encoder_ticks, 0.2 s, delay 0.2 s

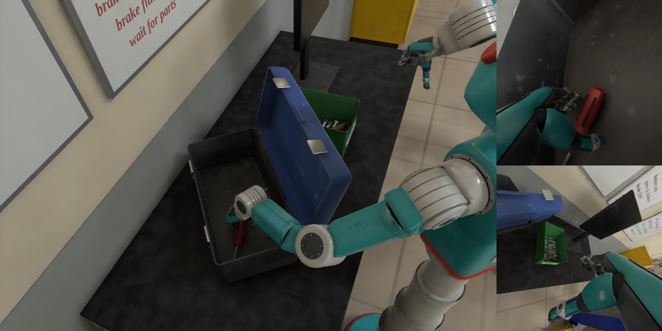R joints 126 9 -69 100 -88 111 -88, 251 41 1432, 0 0 -100, 100 0 0, 63, tips 10 -8 81, 14 69 82, 3 70 83, -8 70 80, -19 69 68. L joints 12 48 1 63 37 -60 27, 307 421 1035, -12 -17 -98, -72 -66 20, 47, tips 10 -1 82, 14 -58 83, 2 -58 83, -9 -58 81, -18 -58 72. Torso joints 614. Camera -214 512 1902, 62 -15 -77, -34 -93 -9
3485,2146,1264,3190,1051,3309,1046,63,10,-8,81,14,69,82,3,70,83,-8,70,80,-19,69,68,2186,2589,2056,2770,2473,1369,2353,47,10,-1,82,14,-58,83,2,-58,83,-9,-58,81,-18,-58,72,614

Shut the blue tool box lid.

3485,2146,1264,3190,1051,3309,1046,63,10,-8,81,14,69,82,3,70,83,-8,70,80,-19,69,68,2170,2606,2069,2811,2481,1340,2366,44,10,-4,82,14,-58,83,2,-58,83,-8,-57,80,-18,-59,72,614
